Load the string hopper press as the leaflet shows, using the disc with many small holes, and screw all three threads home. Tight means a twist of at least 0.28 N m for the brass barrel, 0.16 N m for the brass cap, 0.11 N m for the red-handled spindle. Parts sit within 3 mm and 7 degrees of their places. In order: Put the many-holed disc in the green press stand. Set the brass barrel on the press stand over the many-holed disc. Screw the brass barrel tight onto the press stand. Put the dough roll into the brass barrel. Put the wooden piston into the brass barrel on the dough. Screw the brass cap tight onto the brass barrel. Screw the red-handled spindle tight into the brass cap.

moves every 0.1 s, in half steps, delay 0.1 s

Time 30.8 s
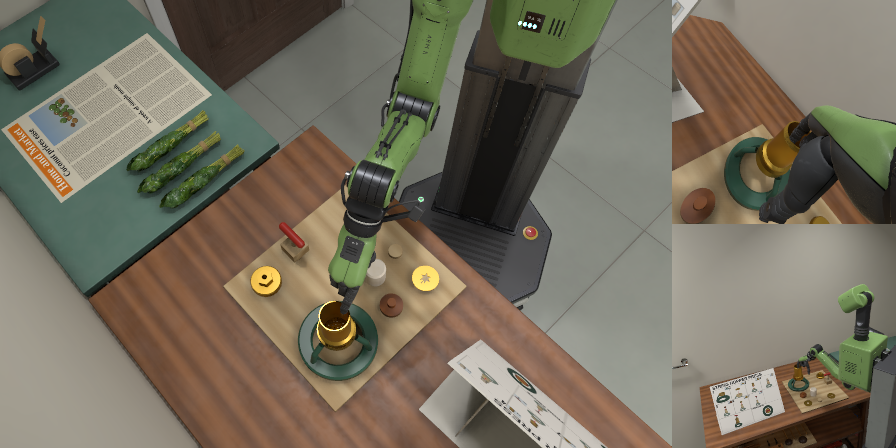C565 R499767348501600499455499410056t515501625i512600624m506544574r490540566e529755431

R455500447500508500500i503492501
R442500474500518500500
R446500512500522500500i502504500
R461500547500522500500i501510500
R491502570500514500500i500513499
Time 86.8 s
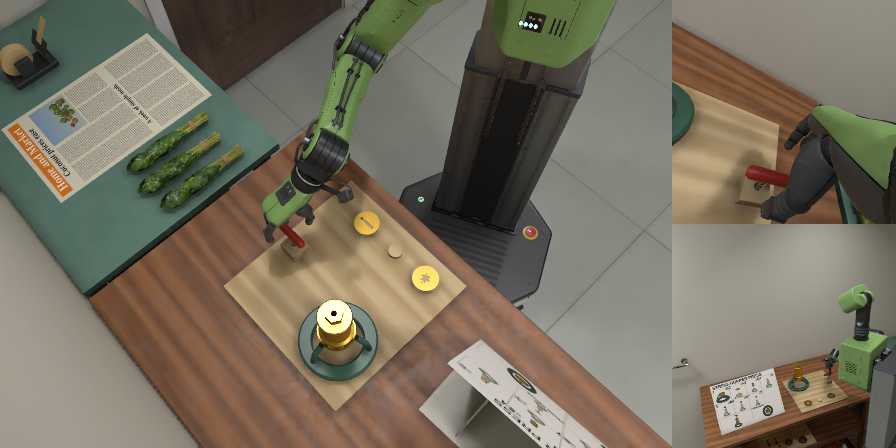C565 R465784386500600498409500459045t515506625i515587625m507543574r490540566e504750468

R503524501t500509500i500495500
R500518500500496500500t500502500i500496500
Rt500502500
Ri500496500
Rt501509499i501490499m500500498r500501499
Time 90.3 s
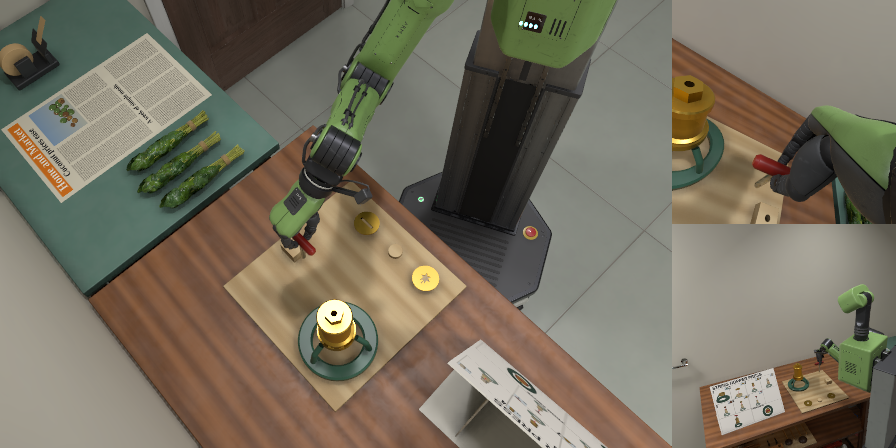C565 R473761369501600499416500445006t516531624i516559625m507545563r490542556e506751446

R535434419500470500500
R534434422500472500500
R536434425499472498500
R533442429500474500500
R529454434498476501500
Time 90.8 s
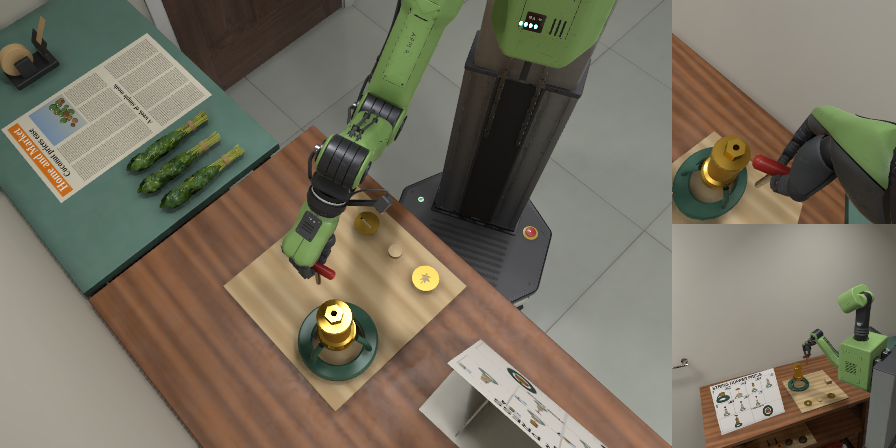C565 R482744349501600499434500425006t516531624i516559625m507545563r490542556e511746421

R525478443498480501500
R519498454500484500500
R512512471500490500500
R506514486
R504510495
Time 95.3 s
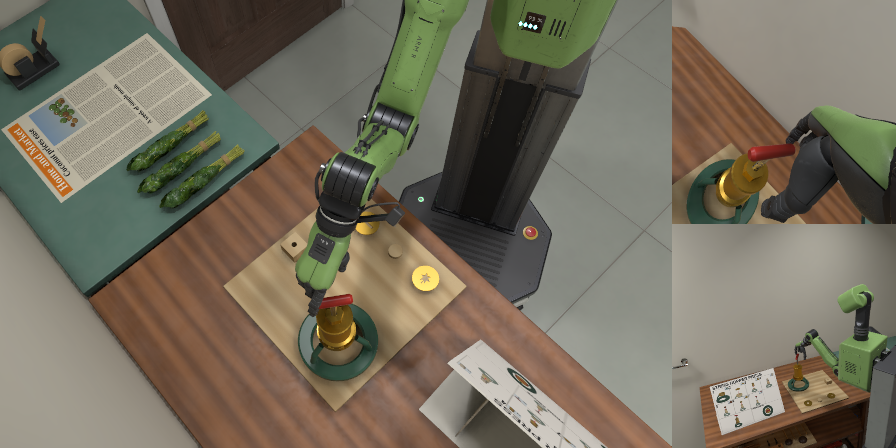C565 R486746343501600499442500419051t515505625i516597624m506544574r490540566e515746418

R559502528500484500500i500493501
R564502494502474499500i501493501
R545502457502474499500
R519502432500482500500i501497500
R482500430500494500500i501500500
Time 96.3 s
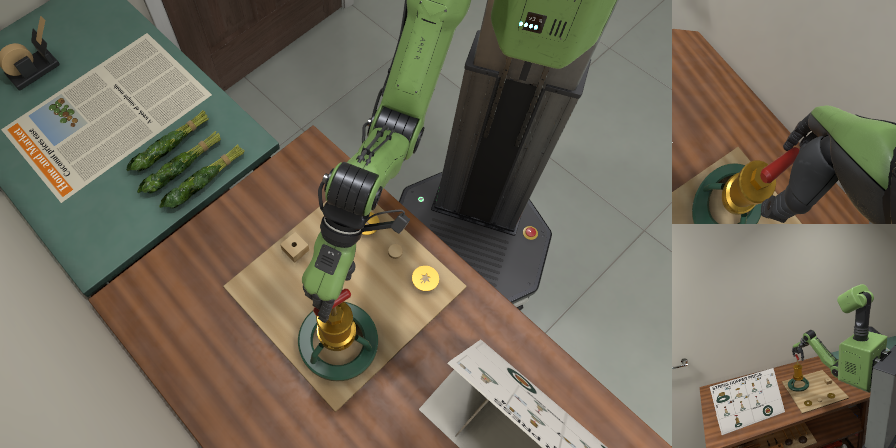C565 R488747338501600499446500416047t515505625i516588626m506544574r490540566e517745414

R533502564500500500500
R557502541500488500500
R563502504500478500500i500498500
R553500468502474499500i500497499
R525502440502480499500
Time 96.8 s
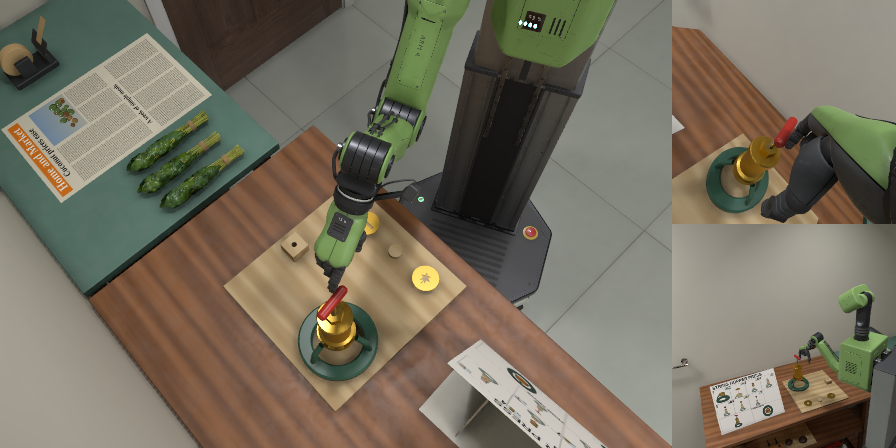C565 R495747350501600498448499415048t515505625i514591626m506544574r490540566e522750423

R495502428500490500500
R462504443500504500500i501502500
R442504469500516500500
R441502512500524500500i500502500
R457500547498524501500i500502500
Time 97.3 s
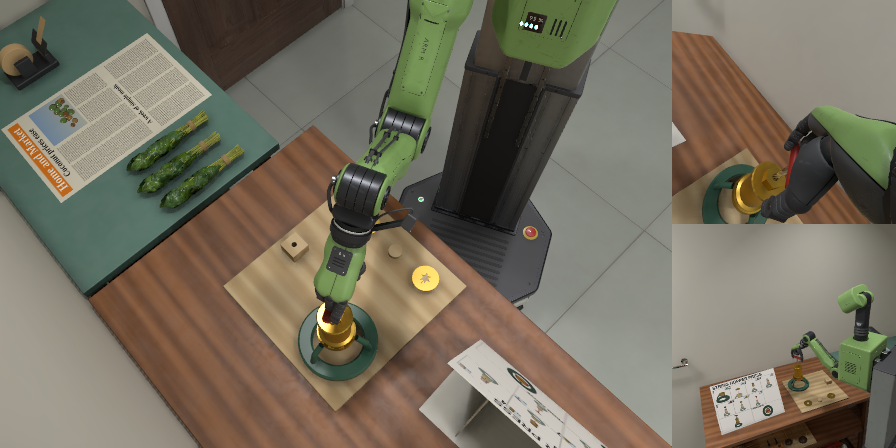C565 R492748336501600500451501413046t515505625i516588625m506544574r490540566e520745414

R487500567498518501500
R519500569500506500500
R547502548500492500500i499499501
R561502518500478500500i499498501
R553502477503474501500i500497501
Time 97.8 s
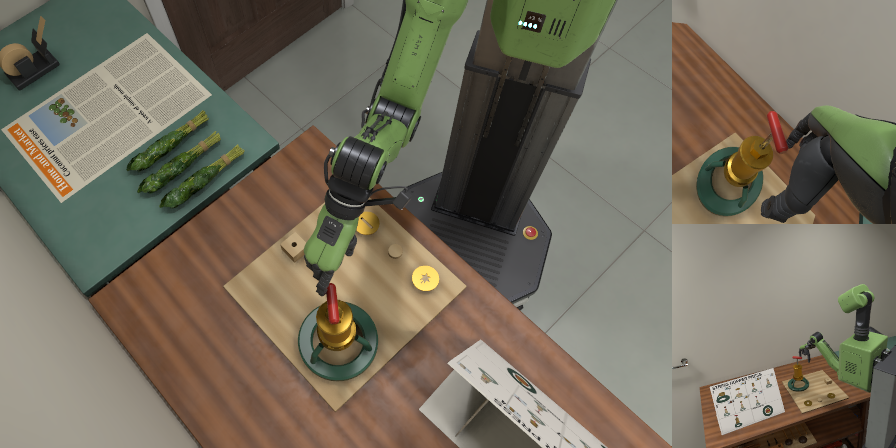C565 R491748350501600498443499418048t515505625i515592625m506544574r490540566e519750424

R535502446502476499500i500497500
R500502430500488500500i501499500
R468504433500502500500
R444502461500514500500
R438502493498522501500i500503500
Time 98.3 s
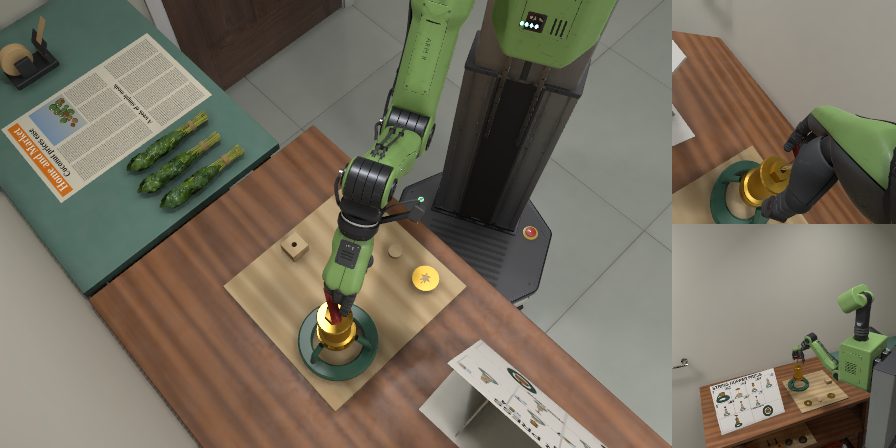C565 R495749338501600500455500411046t515505625i515587626m506544574r490540566e523747415

R450500516498520501500i500503499
R472502528498514501500
R487502527500510500500
R495500521500506500500i499500500
R498500514500504500500i499498500
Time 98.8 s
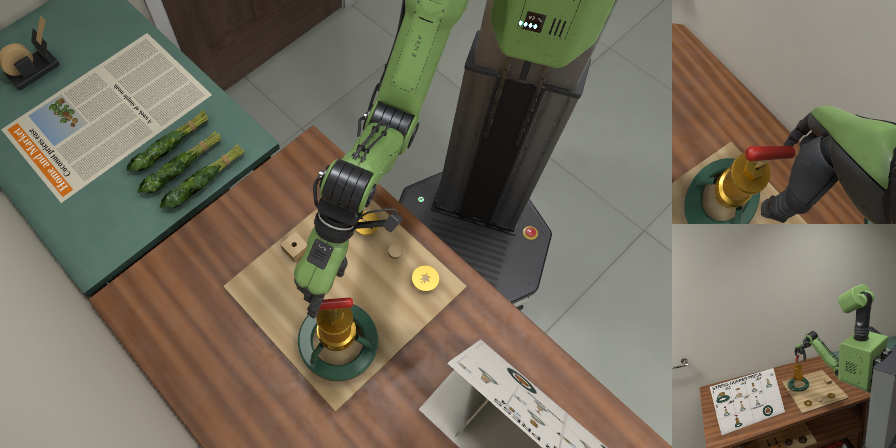C565 R485749341501600499443500418048t515505625i516592625m506544574r490540566e516746418

R501502511i499496501
Ri499494501
R500500504
Ri500492501
Ri500491501
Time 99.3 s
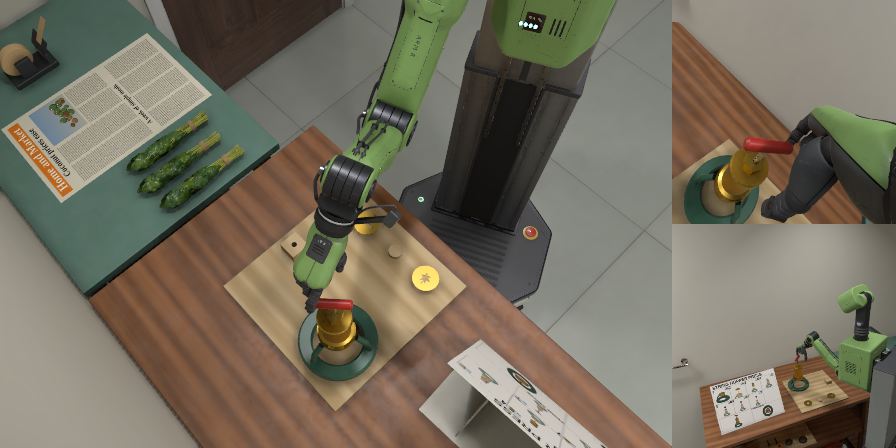C565 R485750342501600499441499419049t515505625i515594625m506544574r490540566e516747419

Ri500491501
Ri500490501
Ri500490500
hold
Ri501490500
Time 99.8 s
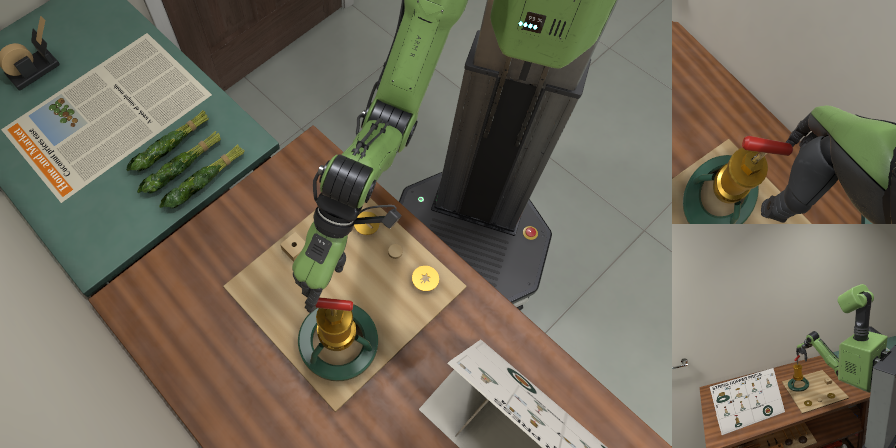C565 R485750342501600499441499419048t515505625i514591625m506544574r490540566e515747419

R503498501t500495500i501496501
R506496490500496500500i501497501
R511492478500492500500i501498501
R511480478500492500500
R508470485i500502500
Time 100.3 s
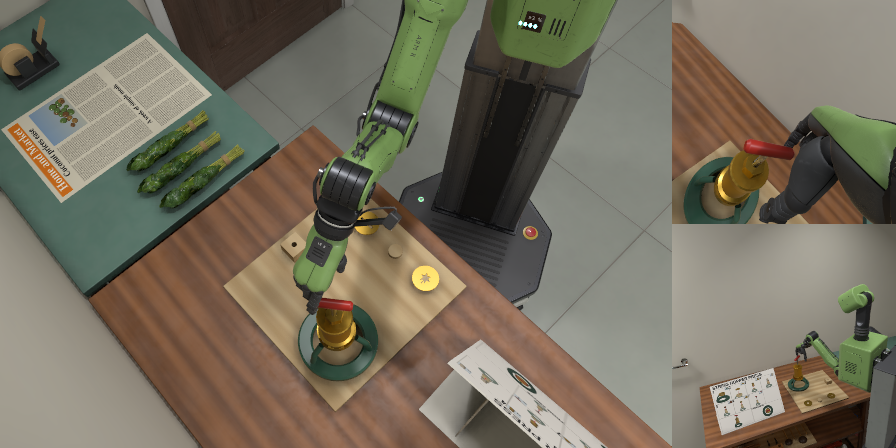C565 R485749341501600499442500418051t515500625i515590626m506544574r490540566e516746417

R504458495i499505500
R505450506
R515446526
R529448544500498500500
R541460558500496500500
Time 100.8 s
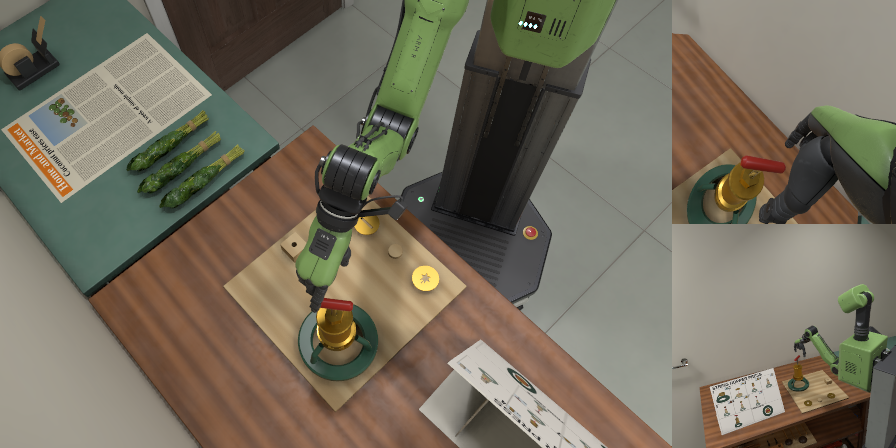C565 R488738341501600499445499417054t515500625i515594626m506544574r490540566e515743412

R546474564498496501500
R542486561495496503500
R536490553488496504500
R526492538490496503500
R517494525495498503500
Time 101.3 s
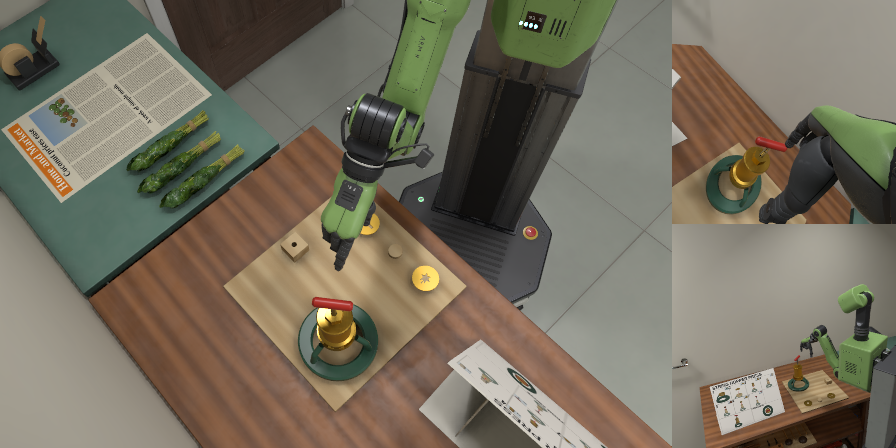C565 R498731356499600493447493415054t515500625i515594626m506544574r490540566e519748419

R508498512496498502500
R504500503
hold
hold
hold
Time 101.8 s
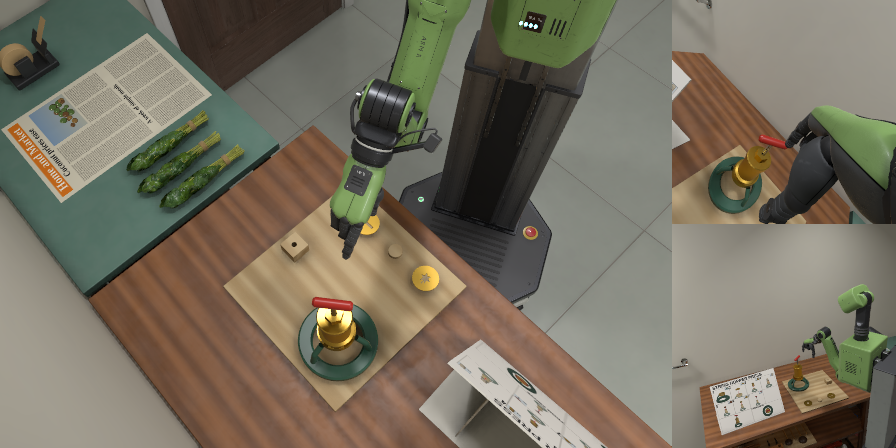C565 R500730360497599490449490415054t515500625i515594626m506544574r490540566e521750422

hold
hold
hold
hold
hold
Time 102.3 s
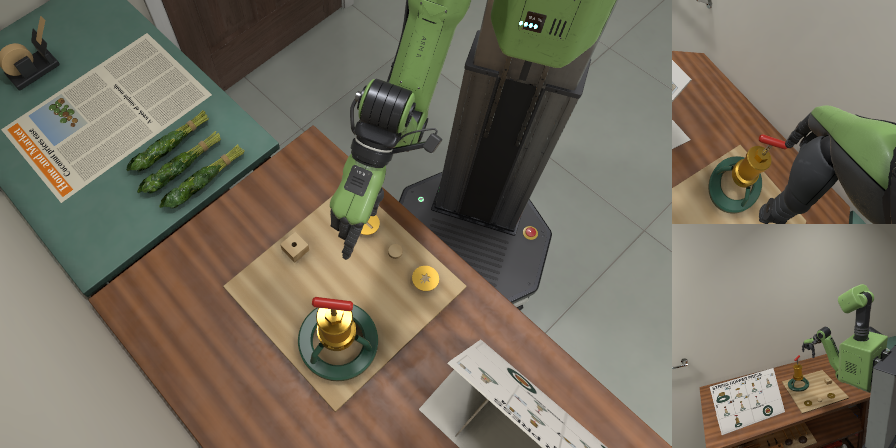C565 R500730360497599490449490415054t515500625i515594626m506544574r490540566e521750422

done
